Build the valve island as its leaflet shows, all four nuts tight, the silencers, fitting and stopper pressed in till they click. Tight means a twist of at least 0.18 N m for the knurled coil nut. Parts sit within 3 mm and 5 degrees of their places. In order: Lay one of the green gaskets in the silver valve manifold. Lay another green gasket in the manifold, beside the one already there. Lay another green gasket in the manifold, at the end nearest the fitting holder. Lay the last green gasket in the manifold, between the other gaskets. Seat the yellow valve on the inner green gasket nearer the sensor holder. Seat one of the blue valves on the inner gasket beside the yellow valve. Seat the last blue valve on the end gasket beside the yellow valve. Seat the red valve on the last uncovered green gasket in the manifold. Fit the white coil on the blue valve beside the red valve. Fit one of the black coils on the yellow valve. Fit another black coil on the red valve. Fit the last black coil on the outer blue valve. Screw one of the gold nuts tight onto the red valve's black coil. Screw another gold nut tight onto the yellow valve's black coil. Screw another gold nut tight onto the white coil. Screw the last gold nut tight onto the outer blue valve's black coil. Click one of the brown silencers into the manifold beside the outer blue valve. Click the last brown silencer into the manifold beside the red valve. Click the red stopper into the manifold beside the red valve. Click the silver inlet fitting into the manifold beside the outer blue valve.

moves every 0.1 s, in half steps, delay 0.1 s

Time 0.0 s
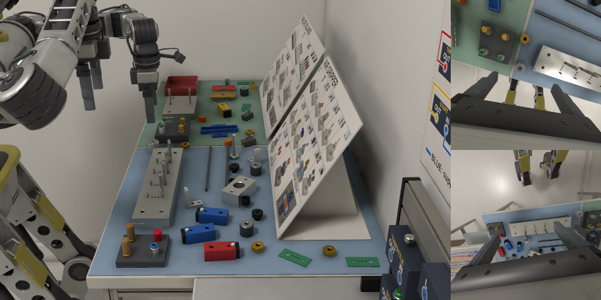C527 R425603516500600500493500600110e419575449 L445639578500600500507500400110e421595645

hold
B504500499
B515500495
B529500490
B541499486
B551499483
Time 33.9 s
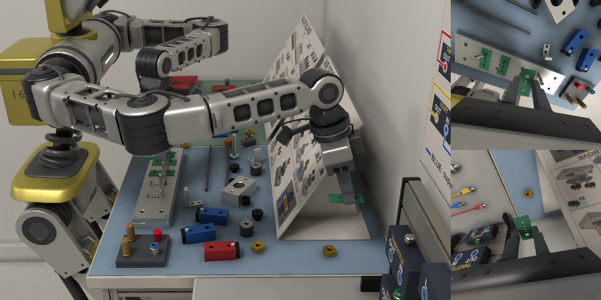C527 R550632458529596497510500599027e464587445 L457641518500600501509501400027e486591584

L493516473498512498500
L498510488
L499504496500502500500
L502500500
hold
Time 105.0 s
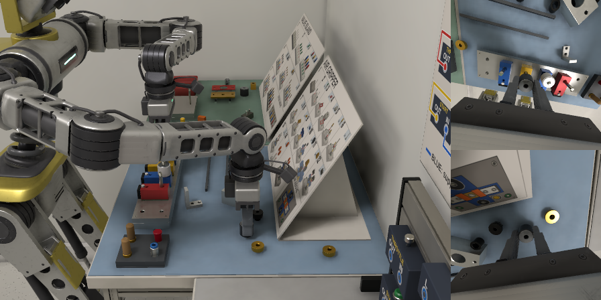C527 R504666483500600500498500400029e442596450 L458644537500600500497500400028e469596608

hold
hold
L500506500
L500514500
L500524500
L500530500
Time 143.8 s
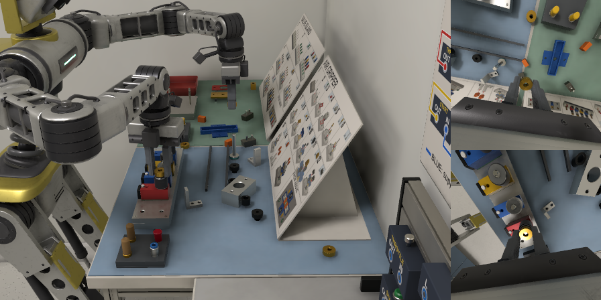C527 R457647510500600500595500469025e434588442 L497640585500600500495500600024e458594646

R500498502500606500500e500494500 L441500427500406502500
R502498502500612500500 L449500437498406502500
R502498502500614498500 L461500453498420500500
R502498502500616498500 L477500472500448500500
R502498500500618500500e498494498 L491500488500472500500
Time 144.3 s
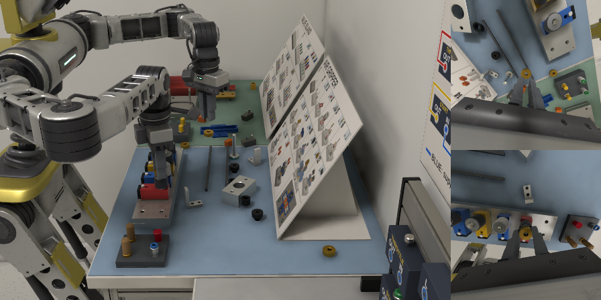C527 R457647510499600500522500402025e434588442 L482640567500600500421500562011e463594636

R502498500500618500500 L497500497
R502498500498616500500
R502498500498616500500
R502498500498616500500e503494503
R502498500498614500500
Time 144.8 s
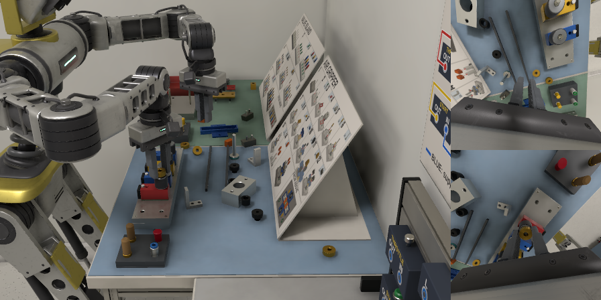C527 R457647510499600500422500438025e434588442 L481640565500600500414500552011e464594635

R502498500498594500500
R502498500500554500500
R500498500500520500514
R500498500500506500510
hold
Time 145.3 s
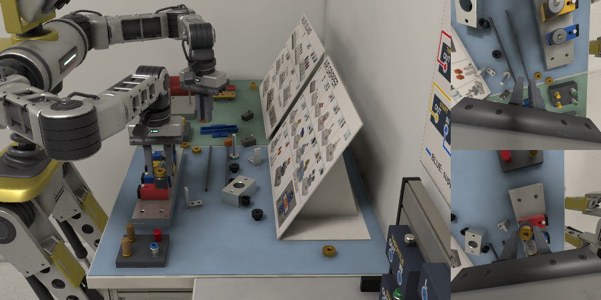C527 R457647510500600500400500501039e434587442 L481640566500600500414500552011e464594635

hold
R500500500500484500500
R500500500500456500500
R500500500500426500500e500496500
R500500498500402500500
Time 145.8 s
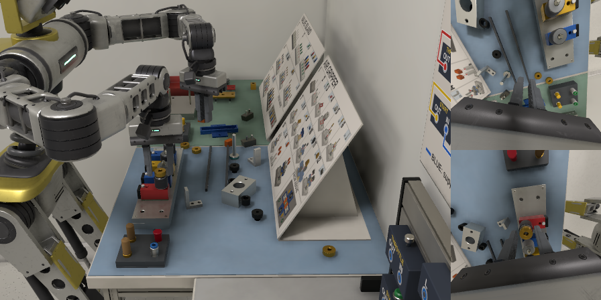C527 R457647511500600500401500486035e434587442 L481640566500600500414500552011e464594635

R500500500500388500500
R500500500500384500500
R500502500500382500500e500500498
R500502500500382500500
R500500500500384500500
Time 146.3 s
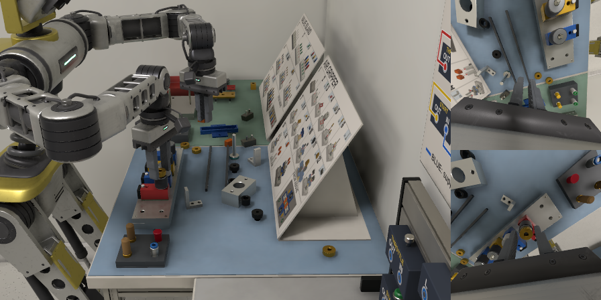C527 R457647510500600500462500408035e434587442 L481640566500600500414500552011e464594635

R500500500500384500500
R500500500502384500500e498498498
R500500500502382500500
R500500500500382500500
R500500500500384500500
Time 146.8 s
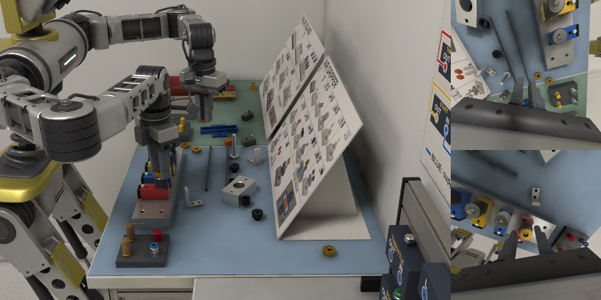C527 R457647510500600500567500426035e434588442 L481640566500600500414500552011e464594635

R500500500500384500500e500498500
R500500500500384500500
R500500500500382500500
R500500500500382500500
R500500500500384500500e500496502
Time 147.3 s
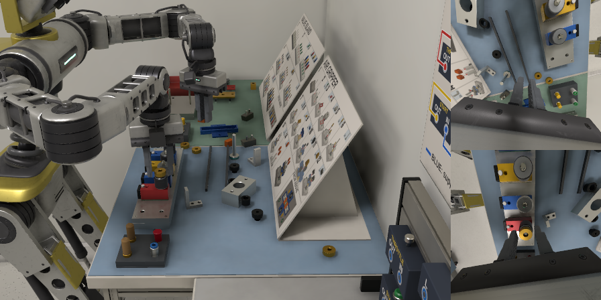C527 R457647510500600500596500528035e434588442 L481640566500600500414500552011e464594635

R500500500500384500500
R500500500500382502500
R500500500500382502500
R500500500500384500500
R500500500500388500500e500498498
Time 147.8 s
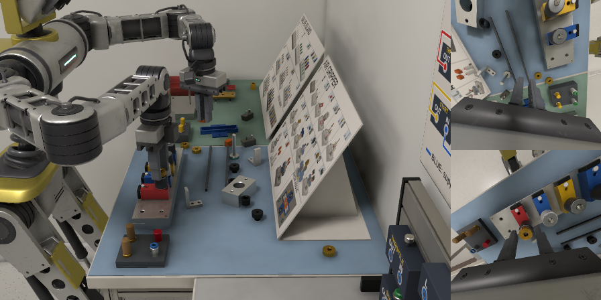C527 R457647510500600500516500599035e434589442 L481640566500600500414500552011e464594635

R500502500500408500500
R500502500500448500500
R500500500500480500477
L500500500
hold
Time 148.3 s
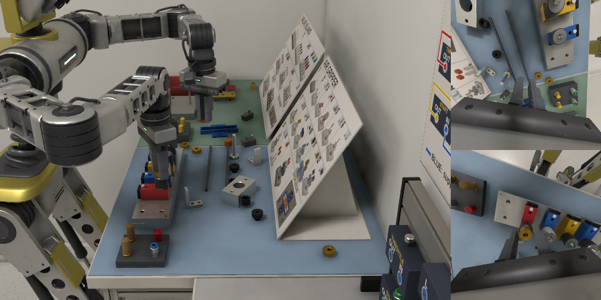C527 R457647510500600500451500587025e434589442 L481640566500600500414500552011e464594635

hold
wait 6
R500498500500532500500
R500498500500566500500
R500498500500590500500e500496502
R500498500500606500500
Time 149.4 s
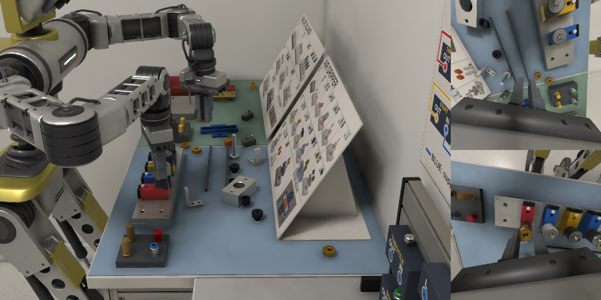C527 R457647510500600500474500597025e434589442 L481640566500600500414500552011e464594635

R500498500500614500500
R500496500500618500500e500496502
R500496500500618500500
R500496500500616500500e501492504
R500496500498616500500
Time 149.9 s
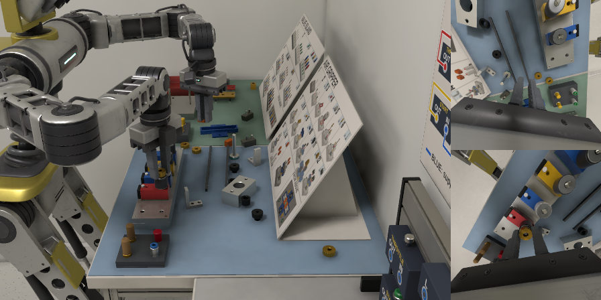C527 R457647510500600500573500569025e434589442 L481640566500600500414500552011e464594635

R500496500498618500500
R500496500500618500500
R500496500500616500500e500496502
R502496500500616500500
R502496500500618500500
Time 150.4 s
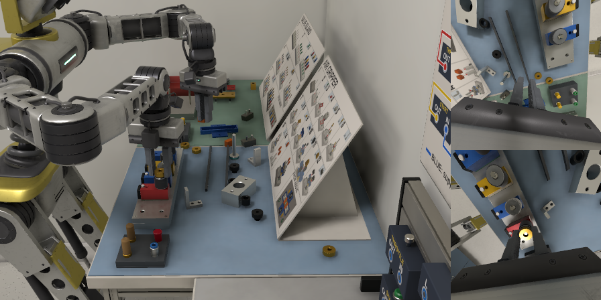C527 R457647510500600500594500465025e434588442 L481640566500600500414500552011e464594635

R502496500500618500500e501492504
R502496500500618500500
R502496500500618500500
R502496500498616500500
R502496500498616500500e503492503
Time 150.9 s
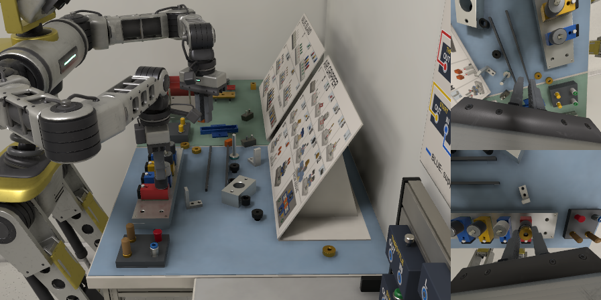C527 R457647510500600500508500400025e434588442 L481640566500600500414500552011e464594635

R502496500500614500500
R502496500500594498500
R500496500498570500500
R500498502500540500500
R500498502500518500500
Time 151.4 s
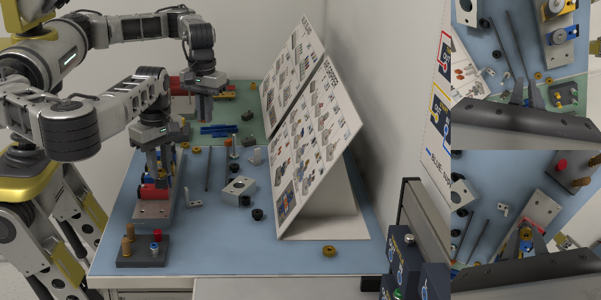C527 R457647510500600500426500433025e434587442 L481640565500600500414500552011e464594635

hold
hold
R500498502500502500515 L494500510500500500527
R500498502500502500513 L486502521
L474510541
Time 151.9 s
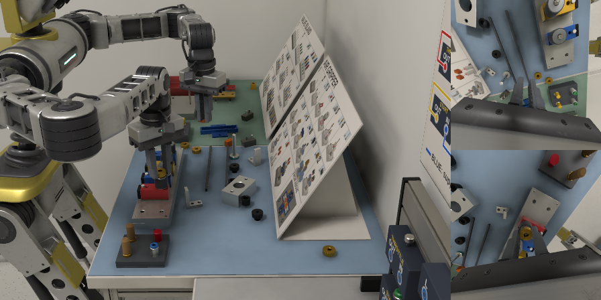C527 R457647510500600500421500439024e434587442 L480640566500600500414500552020e463594636

R498498498 L468520552
R500488498 L473540543
R503476497500498500500 L483556526500502502500
R515472486497490497500 L492556512
R532476470492480493500 L497544503
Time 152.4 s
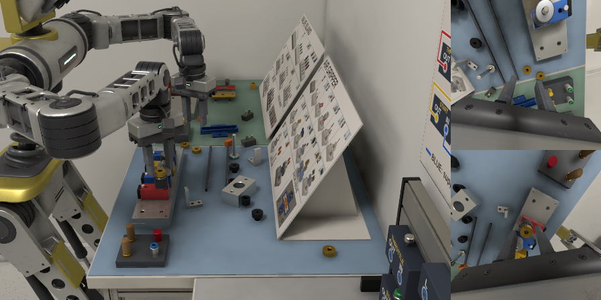C527 R458644510500600500421500439037e434586442 L474648577500600500415500552038e457598647

R558486448488464490500 L500524500
R583496429486452485500e478494482 L502510500
R595500418486448481500e473496479
R600498415487446476500
R604498416491446475500
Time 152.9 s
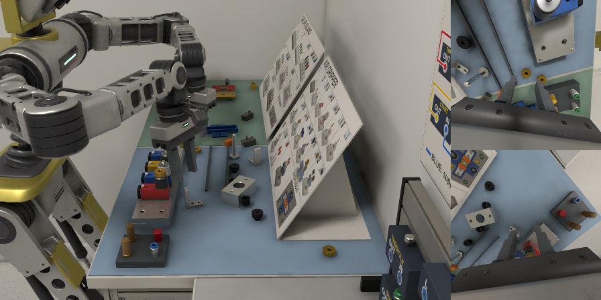C527 R475641495513599491447500415037e429584438 L473655577500600500415500553038e457602647

R604498416492446475500
R603498418494446473500
R603498420496444472500
R601498420500444471500
R598498425502446473500e495514497
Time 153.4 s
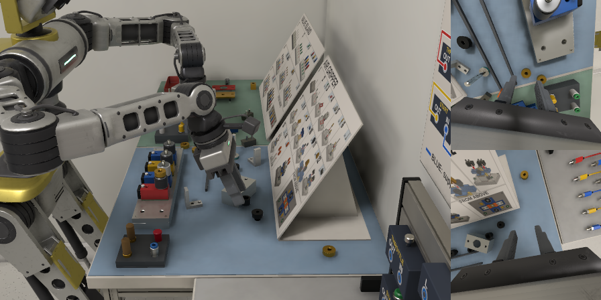C527 R504640472539592499497500400037e422588433 L473655577500600500415500553038e457602647

R586496436504448472500e505512503
R571496450507452474500e514518507
R548496467506466482500e515522511
R525500484504480489500e510514506
R511500495
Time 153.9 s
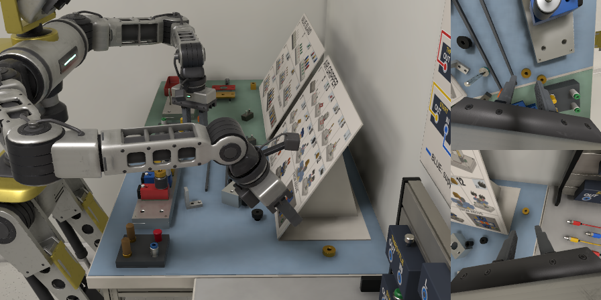C527 R525639456553581524541501409037e424593434 L473655577500600500415500553038e457602647

R504500499500498498500
hold
hold
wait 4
R500502498
hold
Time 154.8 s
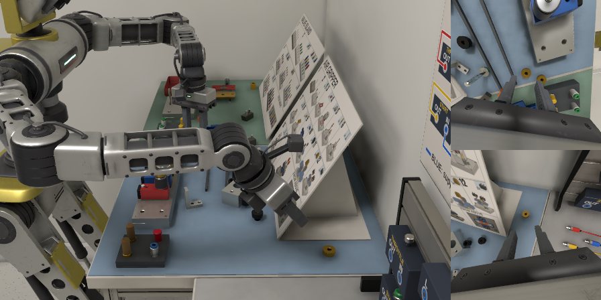C527 R526639455554580526544500410037e424593434 L473655577500600500415500553038e457602647

R500500500
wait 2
R500502502 L498506502500502500496
R500504502 L498516502500506500500
R507512505 L500532500500510500500
R514522507 L500546500500512500500
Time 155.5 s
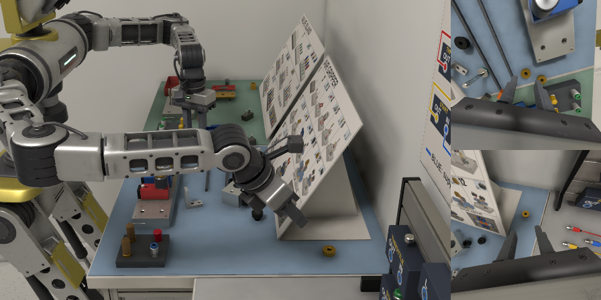C527 R526640455554580526544500410037e424594434 L473656577500600500416500554034e457602647

R521530510 L500550500500508500500
R523532511 L500544500500504498500
R523534513 L500530500
R523536513 L500518500
R523536511
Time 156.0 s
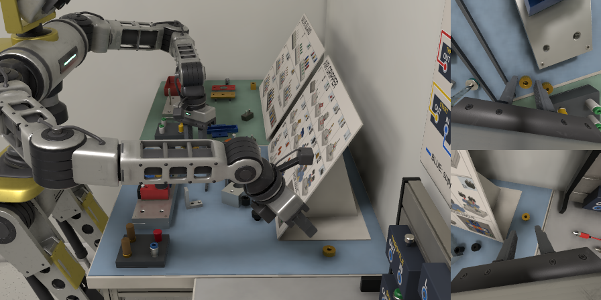C527 R531648458554580527544500410037e430597439 L473668577500600500420500560034e456608647

R525534511
R525536511
R523536513
R523536513
R525534511
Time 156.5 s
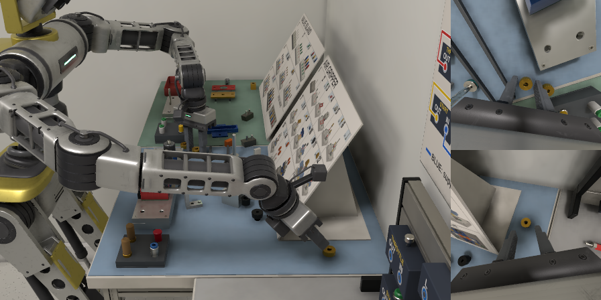C527 R538658462554580527544500410037e437602446 L473669577500600500420500560034e456608647

R523534509
R519528510
R514522507
R511514506
R507508503
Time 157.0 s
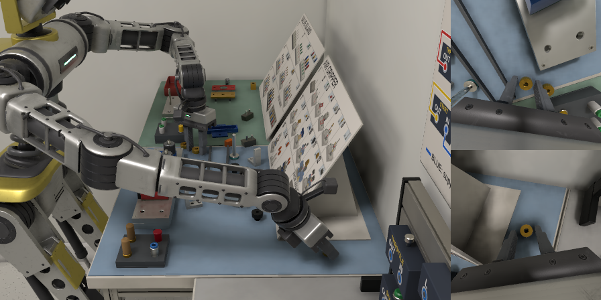C527 R544666464554580527544500410037e444607455 L473669577500600500420500560034e456608647

R502504500
hold
hold
R500500500500500500475 L500500500500500500477
hold
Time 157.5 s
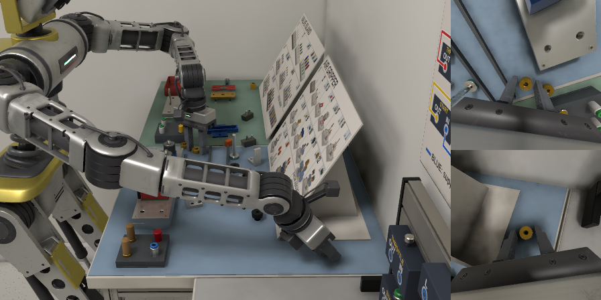C527 R544668465554580526544500410037e445608456 L473669577500600500420500560034e456608647

hold
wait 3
L500498500
L500488500
L500472500
L500446500
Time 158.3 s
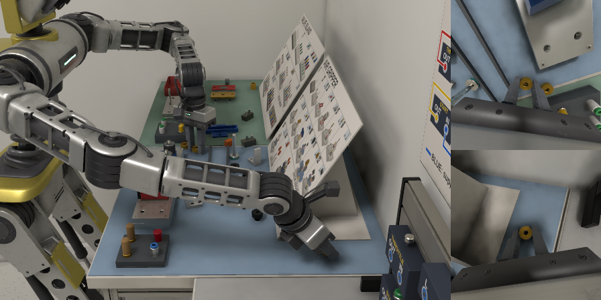C527 R544668465554580526544500410025e445608456 L473667577500600500420500560024e456607647

L500422500
L500410500
L500412498e509454494
L495430489500498502500e512460487
L490452475500496502500
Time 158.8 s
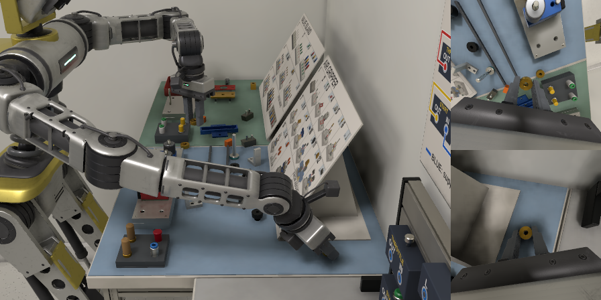C527 R544668465554580526544500410025e445608456 L473645577501600500420501559024e457598647

L480474445500496500500
L467492415500496500500
R500500500 L461500396500494500500
L457500389500494500500
L458504394500496500500
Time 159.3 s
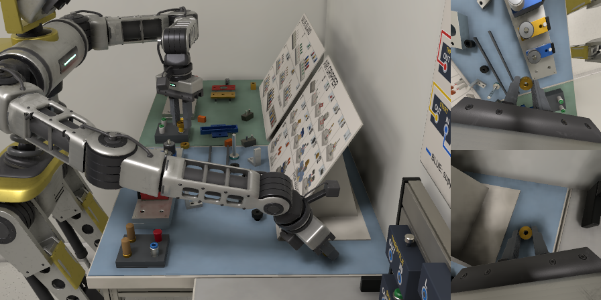C527 R544668465554580526544500410025e445608456 L465640556500600500417500555024e465595631

L465508407498496500500
L476514436498494500500
L486518462
L494514483498498498500
hold
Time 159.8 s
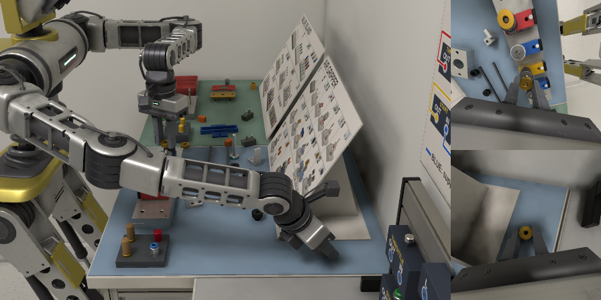C527 R544668465554580526544500410025e445608456 L458644537500600500415500552024e469595609

hold
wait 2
L500502500
L500504500
L500508500
L498508500
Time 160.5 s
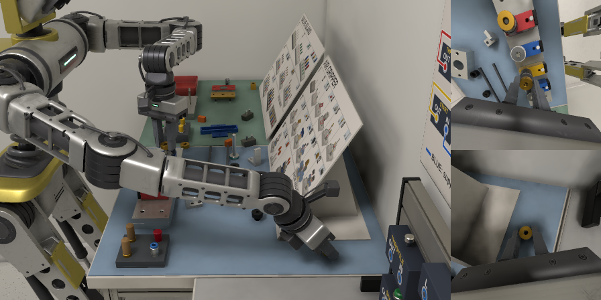C527 R544668465554580526544500410025e445608456 L458644537500600500415500552024e469596609

L500508500500498500500
L502508500
hold
L500502500
hold
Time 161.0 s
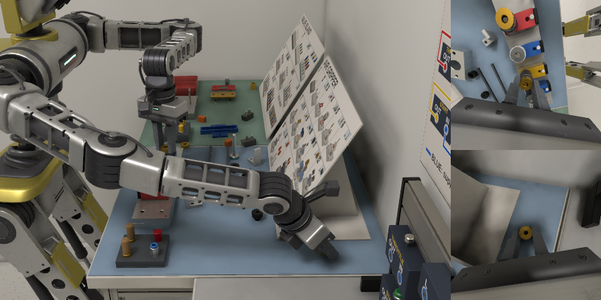C527 R544668465554580526544500410025e445608456 L458646537500600500414500551024e469597609

hold
L500504500500532500500
L500504500500566500500
L502504500500592500500
L502504500500610500500
L502504498500616500500
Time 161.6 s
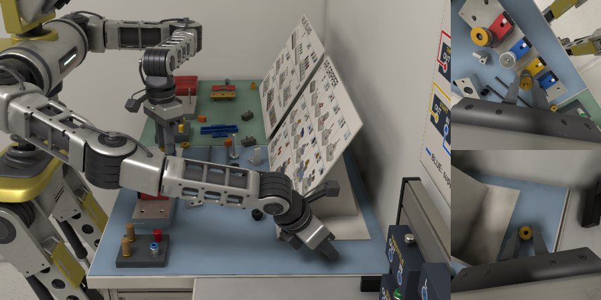C527 R544668465554580526544500410025e445608456 L458646537500600500453500588024e469597609

L502504498500618500500
L502504498500618500500
L502504498500618500500
L500504498500618500500
L500504498500618500500
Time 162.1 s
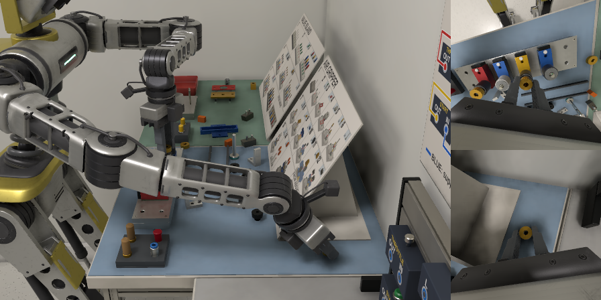C527 R544667465554580526544500410025e445608456 L458646537500600500558500581024e469596608

L500504498500620500500
L500504498500620500500
L500504498500618500500
L500504498500618500500
L500504498498620500500
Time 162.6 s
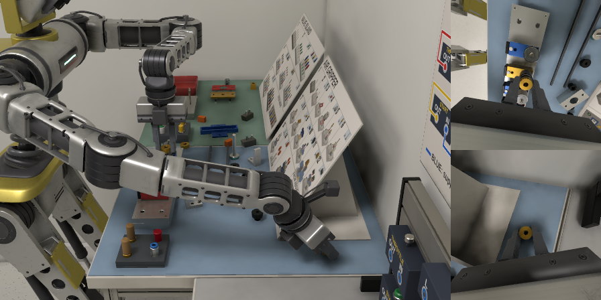C527 R544667465554580526544500410025e445608456 L458646537500600501599500483024e469595608

L500504498498620500500
L500504498500618500500
L500504498500618500500
L500504498500618500500
L500504498500618500500
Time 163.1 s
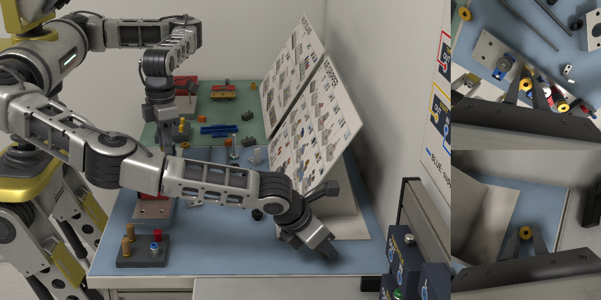C527 R544667465554580526544500410025e445608456 L458646537500600500527500404024e469594608

L500504498500620500500
L500504500500620500500
L500504500500618500500
L500504500500618500500
L500504500500618500500
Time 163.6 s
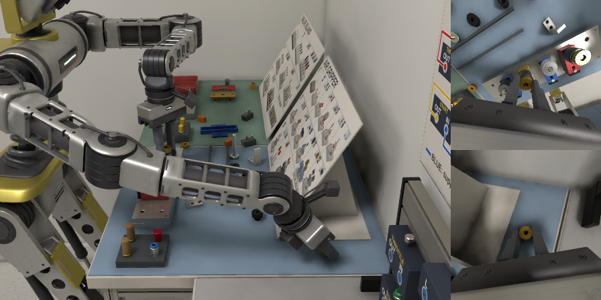C527 R544668465554580526544500410025e445608456 L458646537500600500425500434024e469594609

L500504500500610500500
L500504500500574500500
L500504500502536500514
L500504500502514500511
hold
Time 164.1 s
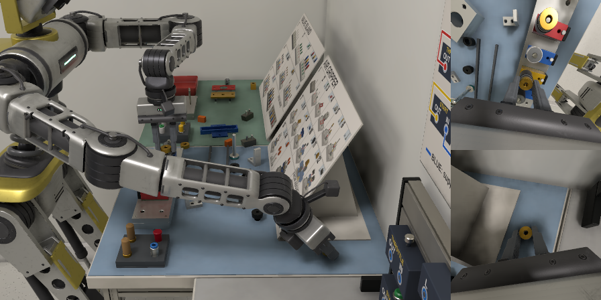C527 R544668465554580526544500410025e445608456 L458647537500600500400500497038e469594609

L500500500
L500498500500496500500
L500498500500470500500
L500500500500438500500
L500500500498412500500
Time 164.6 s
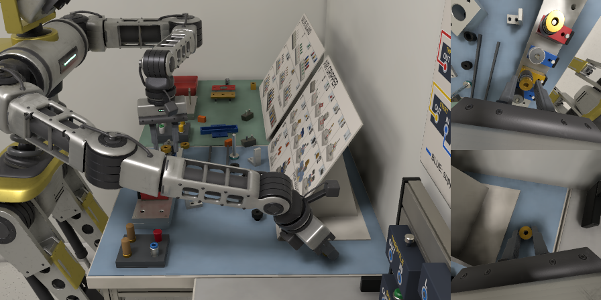C527 R544668465554580526544500410025e445608456 L458647537500600500402500481035e469594608

L500500500498394500500
L500500500500384500500
L500500500500382500500
L500500498500382500500
L500500500500384500500
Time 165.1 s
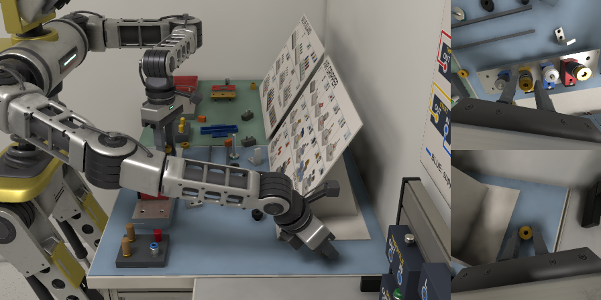C527 R544668465554580526544500410025e445608456 L458647537500600500467500406035e469594609

L500500500500384500500
L500500500500382500500
L500500500500382500500
L500498500498384500500
L500498500498384500500
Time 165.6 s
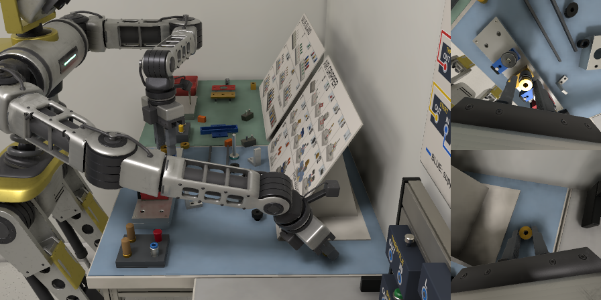C527 R544668465554580526544500410025e445608456 L458647537500600500571500429035e469595608

L500500500500384500500
L500500500500384500500
L500500498500382500500
L500500500500382500500
L500500500500384500500
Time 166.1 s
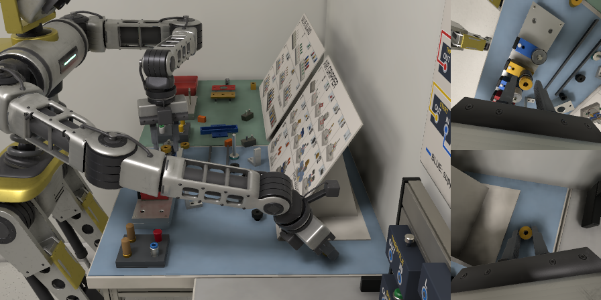C527 R544668465554580526544500410025e445608456 L458647537500600500594500533035e469595609

L498500500500384500500
L498500500500382500500
L500500500500382500500
L502500500500384500500
L500500500500386500500
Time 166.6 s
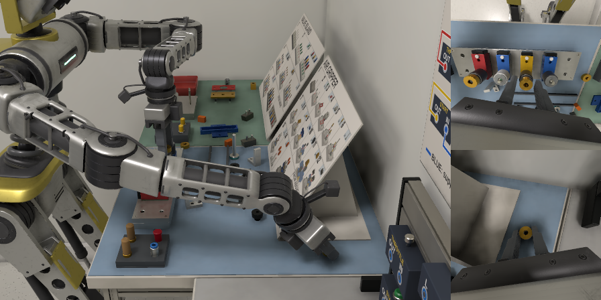C527 R544668465554580526544500410025e445608456 L458646537500600500511500599035e469596609

L500500500500394500500
L500500500500432500500
L500500500500470500477
hold
hold
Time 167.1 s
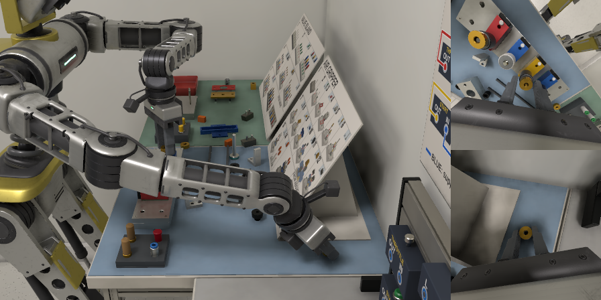C527 R544668465554580526544500410025e445608456 L458646537500600500448500585025e469597608

hold
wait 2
L500498498500530500500
L500498498500566500500
L500498498500592500500
L500498498500608500500
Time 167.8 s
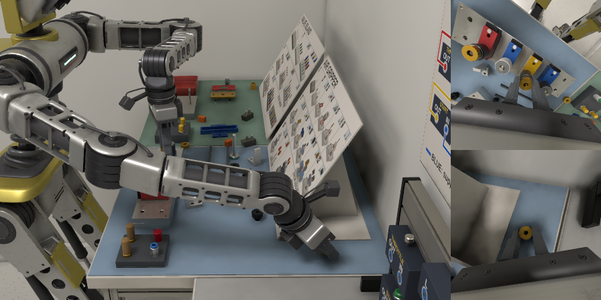C527 R544668465554580526544500410025e445608456 L458647537500600500479500598024e469597608

L500498498500614500500
L500498498500618500500
L500498498500618500500
L500498498500618500500
L500498498500618500500
